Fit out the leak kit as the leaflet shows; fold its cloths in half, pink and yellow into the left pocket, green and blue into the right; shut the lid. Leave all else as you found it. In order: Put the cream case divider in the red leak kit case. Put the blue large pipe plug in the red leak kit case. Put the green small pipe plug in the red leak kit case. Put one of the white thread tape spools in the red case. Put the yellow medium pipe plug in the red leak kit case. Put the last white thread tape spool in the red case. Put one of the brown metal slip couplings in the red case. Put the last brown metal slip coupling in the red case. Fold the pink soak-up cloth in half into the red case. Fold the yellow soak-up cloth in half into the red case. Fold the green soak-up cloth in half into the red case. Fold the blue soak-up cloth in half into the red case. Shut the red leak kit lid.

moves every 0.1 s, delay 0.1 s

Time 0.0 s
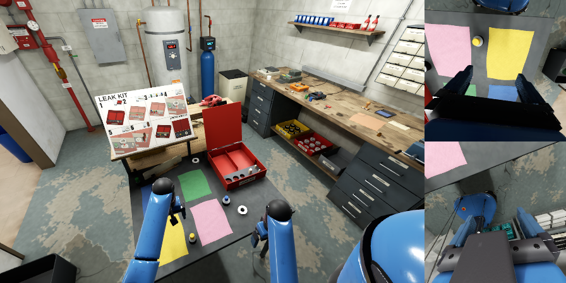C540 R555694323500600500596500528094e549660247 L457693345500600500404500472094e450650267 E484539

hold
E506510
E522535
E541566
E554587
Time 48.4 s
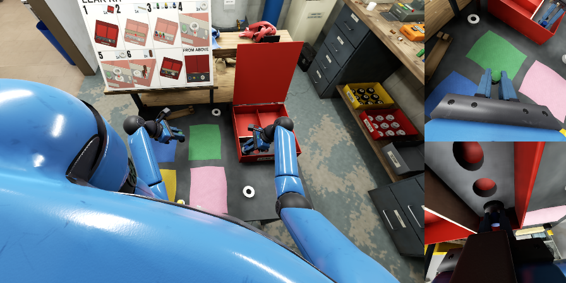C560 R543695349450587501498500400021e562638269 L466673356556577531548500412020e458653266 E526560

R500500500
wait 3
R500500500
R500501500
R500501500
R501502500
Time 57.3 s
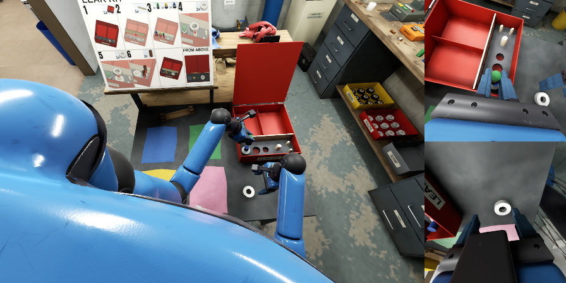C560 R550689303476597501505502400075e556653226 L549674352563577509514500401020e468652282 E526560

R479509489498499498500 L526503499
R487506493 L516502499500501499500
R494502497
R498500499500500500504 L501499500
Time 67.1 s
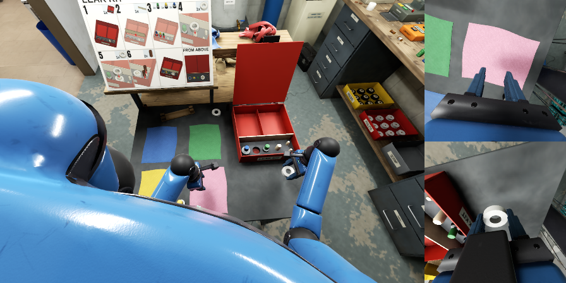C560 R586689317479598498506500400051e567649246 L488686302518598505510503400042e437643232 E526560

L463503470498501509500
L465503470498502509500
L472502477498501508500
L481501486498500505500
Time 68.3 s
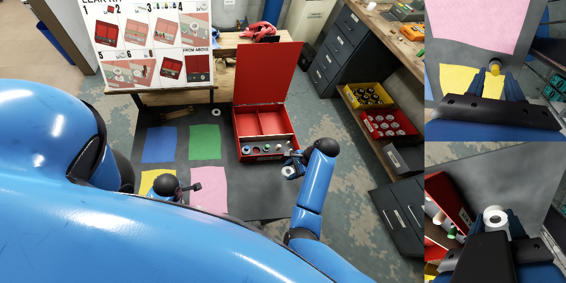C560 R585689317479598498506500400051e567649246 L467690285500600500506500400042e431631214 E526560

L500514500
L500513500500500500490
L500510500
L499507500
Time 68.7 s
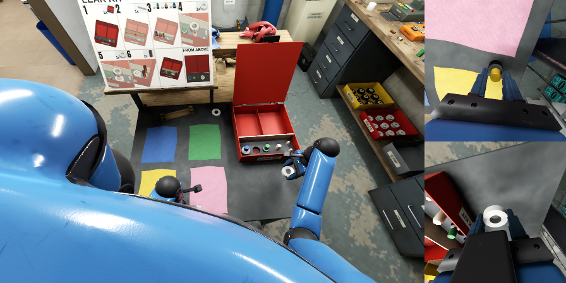C560 R585689317479598498506500400051e566649246 L467695285500600499506499400034e431631214 E526560

L499504500
hold
hold
L500499500500500499466
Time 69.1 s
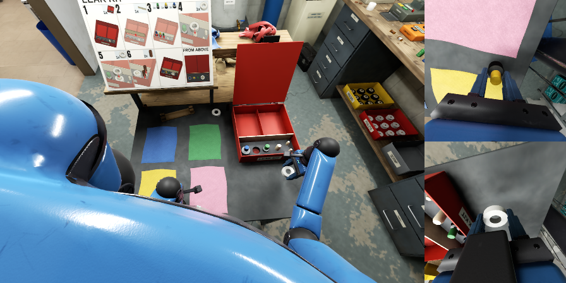C560 R585689317479598498506500400051e566649246 L467698285500600499506499400034e432631214 E526560

hold
hold
L500500500
hold
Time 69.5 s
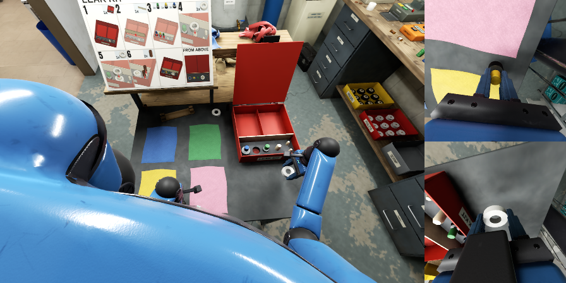C560 R585689317479598498506500400051e566649246 L467697285501600500506499400021e433631213 E526560

hold
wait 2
L503492503
L507484507
L513481512501500500500
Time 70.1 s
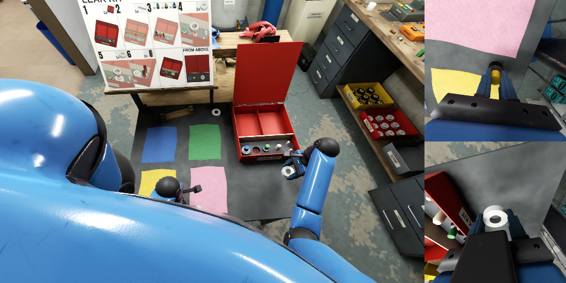C560 R585689317479598498506500400051e566649246 L467696285501600500506499400021e433632214 E526560

L518481516502500499500
L523482519502500498500
L527485520502500497500
L529488521503500497500
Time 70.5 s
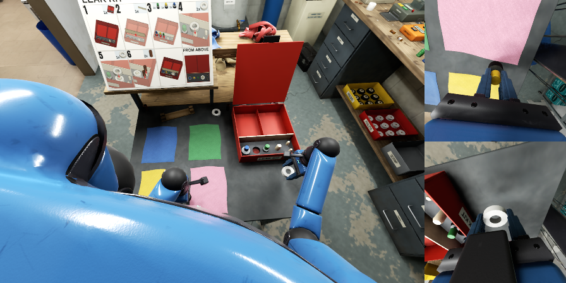C560 R586689317479598498506500400051e567649246 L475688292502600502506502400021e430638224 E526560

L529490521503500497500
L529491522503500497500
L529492522502500497500
L530493522502500497500
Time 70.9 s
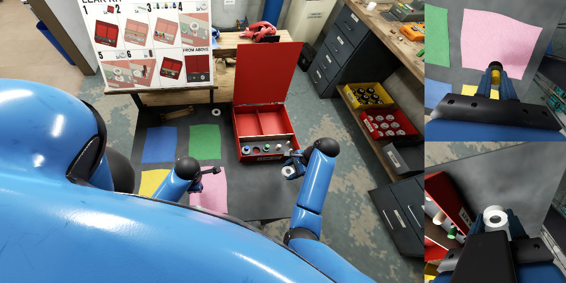C560 R585689317479598498506500400051e566649246 L488683301506600506507506400021e434645239 E526560

L530493521503500497500
L530493521503500497500
L529493521503500497500
L529492521502500497500
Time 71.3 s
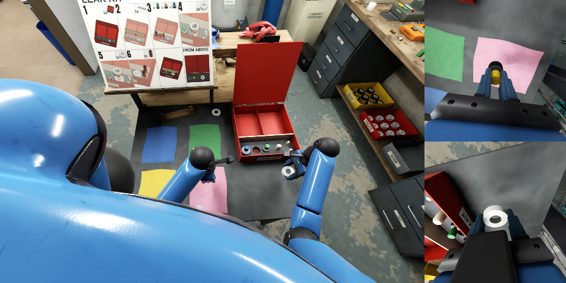C560 R585689317479598498506500400051e566649246 L501680311510599510507509401021e443651251 E526560

L529493521
L529494521
L529494520
L530494520
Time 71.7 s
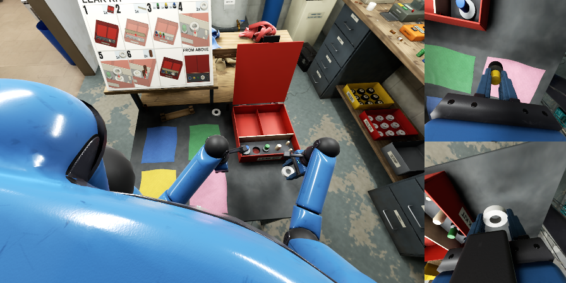C560 R585689317479598498506500400051e567649246 L514678320513599512507511401021e454653263 E526560

L529494520
L529494520500500499500
L529496520
L529498520499500500500
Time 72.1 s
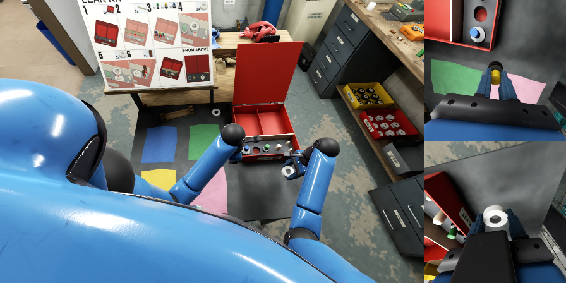C560 R585689317479598498506500400051e566649246 L527675329513599511507510401021e466653274 E526560

L528499520498500501500
L528500520498500503500
L529500520498500503500
L529500519497500503500
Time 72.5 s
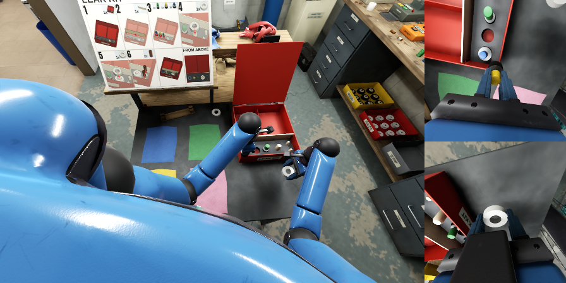C560 R585689317479598498506500400051e566649246 L540675338510599509507508401021e479649285 E526560

L528501518497500503500
L527505516497500504500
L525510514496500504500
L517520511497500503500
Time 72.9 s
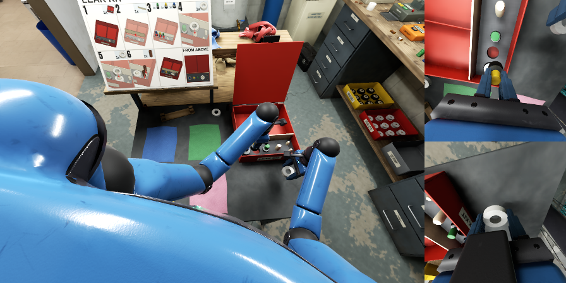C560 R585689317479598498506500400051e566649246 L552677346504600504507503400021e492642295 E526560

L509527507498500502500
L504525503
L501518501
L500509500
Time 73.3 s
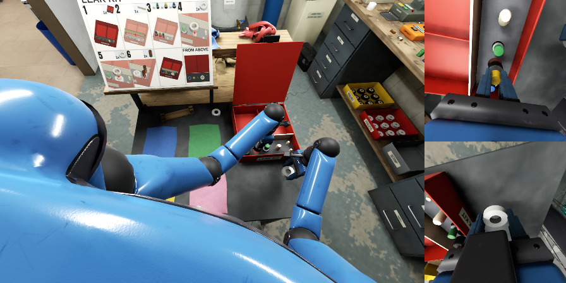C561 R585690317479598498506500400051e566649245 L558687350500600499507499400021e497638299 E526560

hold
L500500499
hold
L499500500
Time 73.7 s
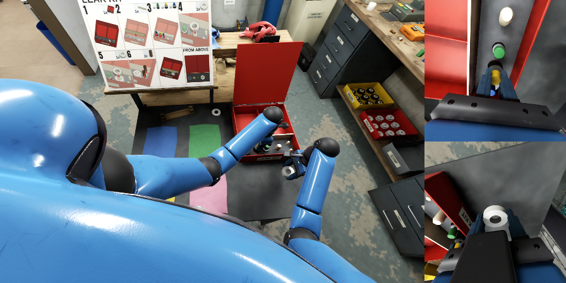C560 R585689317479598498506500400051e566649246 L558689350501600500507500400021e496638299 E526560

L499501501
L499502501
L499503501
L499504501
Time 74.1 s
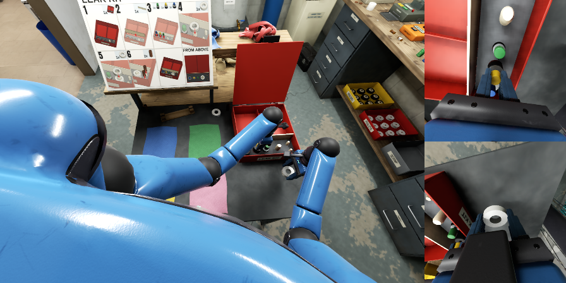C560 R585689317479598498506500400051e566649246 L558690350501600500507500400021e496638299 E526560

L500504500
L500504500
L500504500
L500504500
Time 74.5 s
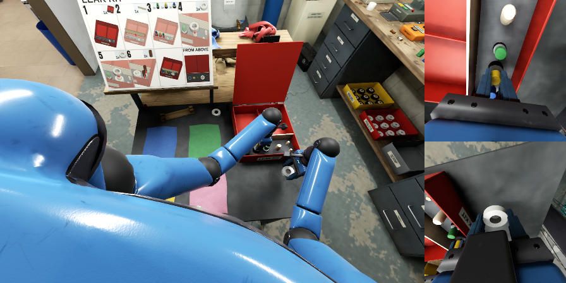C560 R585689317479598498506500400051e566649246 L558692350501600500507500400021e496638299 E526560

L500504500
L500505500
L500505500
L500504500
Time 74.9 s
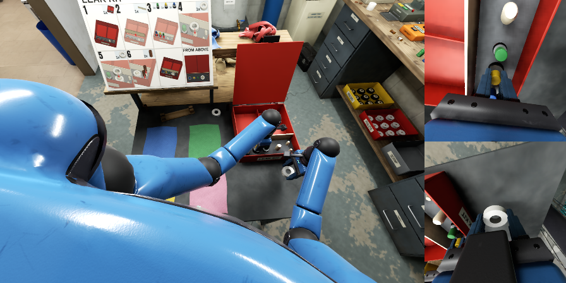C560 R585689317479598498506500400051e566649246 L558694350501600500507500400021e496638299 E526560

L500504501
L500504501
L500500500
hold
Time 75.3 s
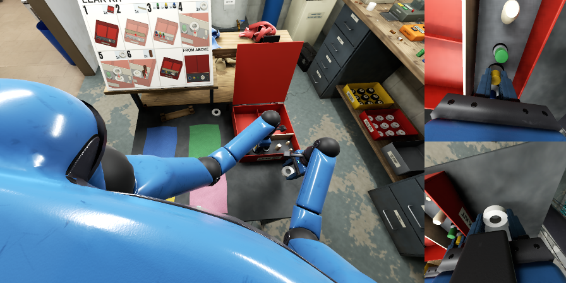C560 R585689317479598498506500400051e567649246 L558696351501600500507500400021e496638299 E526560

hold
hold
hold
hold
L500500501500500500514
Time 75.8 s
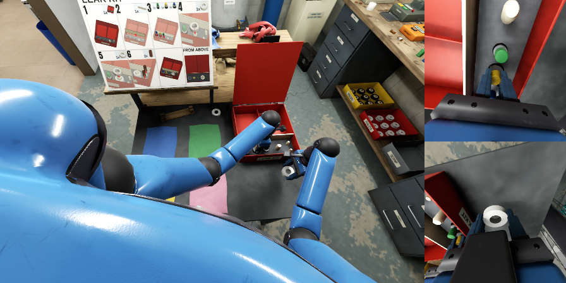C560 R585689317479598498506500400051e566649246 L558696350501600500507500400021e496638299 E526560

L500500501500500501511
hold
hold
hold
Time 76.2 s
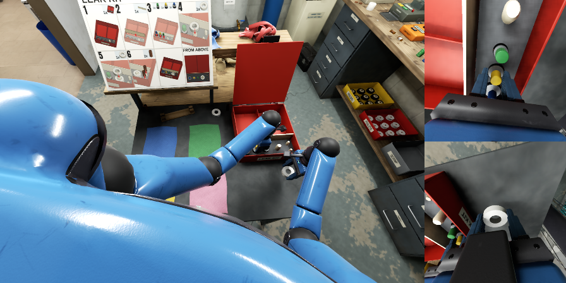C560 R585689317479598498506500400051e566649246 L558696351500600500507500400032e497638299 E526560

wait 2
L499498500
L499490499500500500504
L499480500500500499500
L497474502501499498500
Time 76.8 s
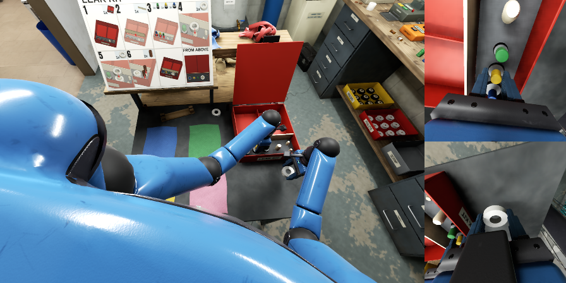C560 R585689317479598498506500400051e566649246 L557694350500600500507500400032e496638299 E526560

L493474505502496497509
L484481510504493494500
R500499501 L475489516505491492505
R500497506 L469495521505490491500
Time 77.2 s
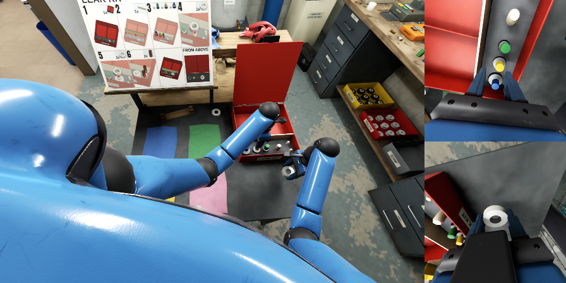C560 R585690317479598498506500400051e566649246 L554684353506600504513503401041e492640298 E526560

R500494513 L466497523505491491504
R500491520 L466498524505491492500
R499491524 L467498524505490492504
R499492527 L469500523505489491500
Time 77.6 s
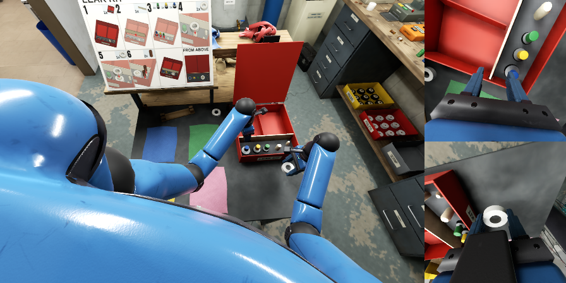C560 R586687322479598498506499400051e568647251 L540682363518597513527508404050e481646295 E526560

R499494528 L470502522504488491504
R498496529 L469505522503488491500
R497498529 L468507522503488491503
R497499529 L470509521503488491500
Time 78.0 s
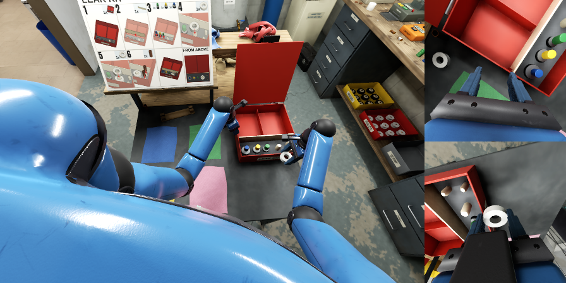C560 R585685334479598498506499400051e570642261 L526683373528593523545508411058e472649292 E526560

R498501528 L472510521503488490504
R498505527 L476511523503488490500
R499508524 L481511526503488491503
R500510517 L486512530502491494500
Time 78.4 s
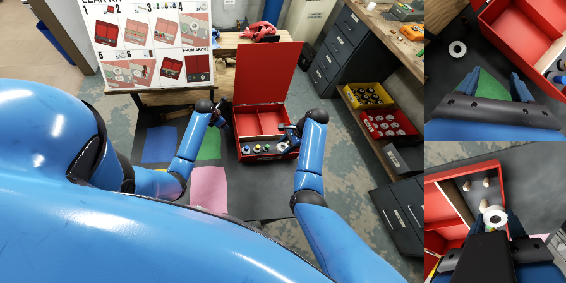C560 R584686347479598498506499400051e572635272 L514687383537587532562503421065e466650290 E526560

R500509510 L491513533501495496500
R500506504 L494513536501497498500
L496513538501499500504
R500499500 L497512538
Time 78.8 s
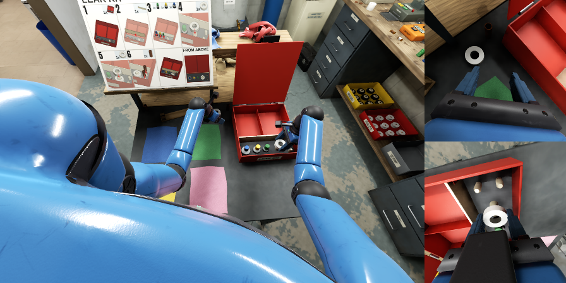C560 R584690352479598498506500400051e573631276 L509693398540584538569500428068e466647298 E526560

R500499500 L498511536
L499508530
L500506521
L500503510
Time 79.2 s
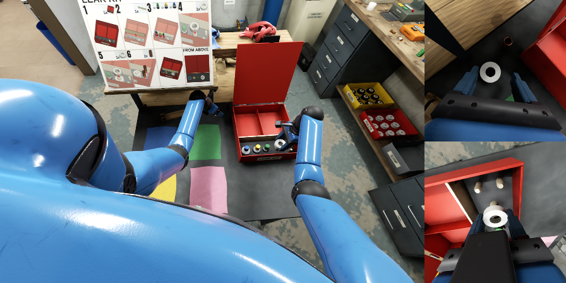C561 R584690352479598498506500400051e573631276 L508698413540584538569500428072e468640313 E526560

hold
hold
hold
hold
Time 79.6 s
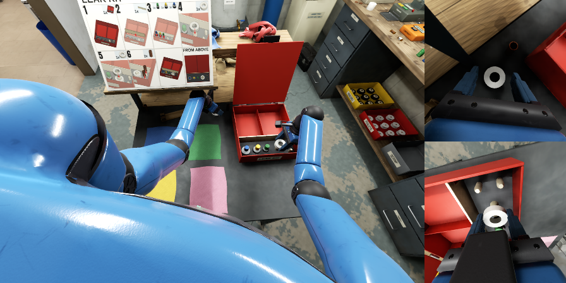C560 R584690352479598498506500400051e573631276 L508699416539584538569500428072e469638316 E526560

hold
R500501500
R500503500
R500504499 L500499500
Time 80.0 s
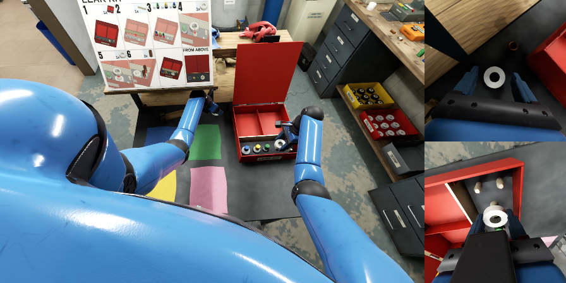C561 R584690352479598498506500400051e573631276 L508699416539584538569500428072e469638316 E526560

R500504499
R500504500
R500504500
R500504500
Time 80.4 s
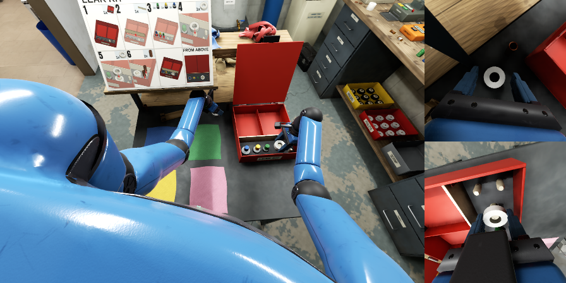C560 R584692352479598498506500400051e573631276 L508699416539584538569500428072e469638316 E526560

R500505499
R500505499
R500505500
R500505500
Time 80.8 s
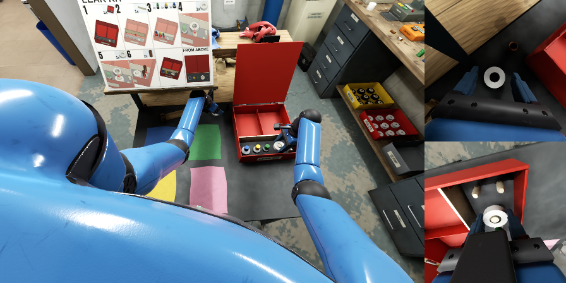C560 R584695352479598498506500400051e573631276 L508699416539584538569500428072e469638316 E526560

R500505500
R500506500
R500505500
R500505499
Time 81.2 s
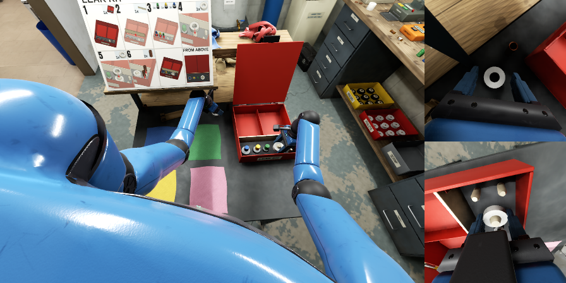C560 R584697352479598498506500400051e573631277 L508699416539584538569500428072e469638316 E526560

R500505499
R500504500
R500504500
R500505499
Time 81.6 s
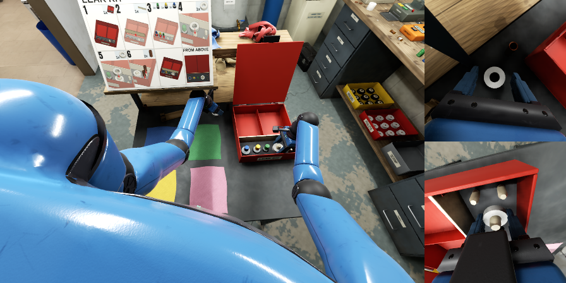C560 R584699352479598498506500400051e573631277 L508699416539584538569500428072e469638316 E526560

R500504499
R500500500
hold
R500500500
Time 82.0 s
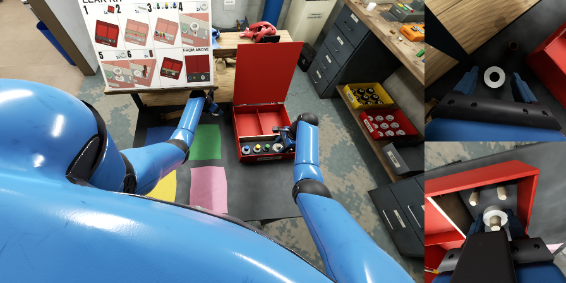C560 R584700352479598498506500400051e573630277 L508699416539584538569500428072e469638316 E526560

hold
hold
hold
R500500499500500500514 L500505499500500500503
R500500499500500500508 L499511499500500500494
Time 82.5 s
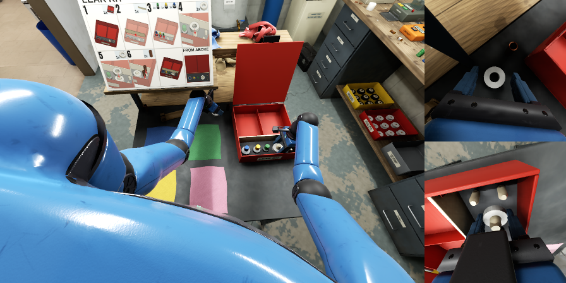C560 R584700352479598498506500400051e573630277 L508699416539584538569500428072e469638316 E526560

L499513499
L499512498
L500507498
hold
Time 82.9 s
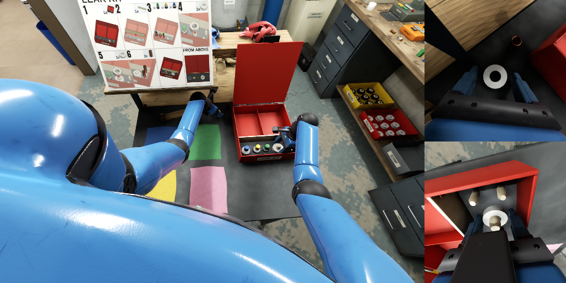C560 R584700352479598499506500400059e573631277 L508704415539584538569500428068e469638317 E526560

L500500500
L500500500500500500474
hold
hold
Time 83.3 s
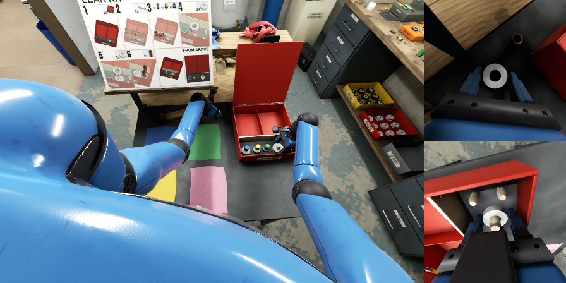C560 R584700352479598499506500400059e573631277 L508705415539584538569500428052e469638317 E526560

hold
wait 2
R500490501 L498492494
R500479501 L496486486500501500500
R500468500 L496485473500503500500
